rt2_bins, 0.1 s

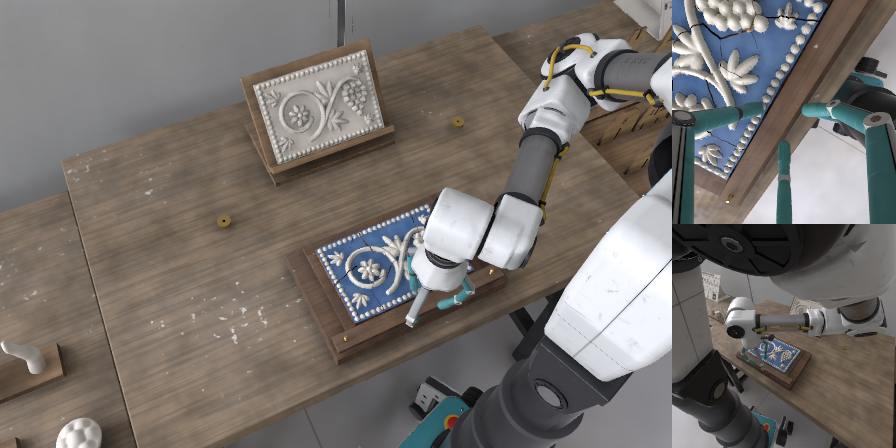R 242 -20 63, 6 -4 -100, -96 29 -7, 50, tips 0 -34 200, 26 15 200, -26 16 200. Base. Camera 26 398 997, 40 -37 -84, -68 -73 0

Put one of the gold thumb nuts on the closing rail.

0 128 128 133 131 131 128 178 128 128 128 128 128 128 127 128 127 128 128 128
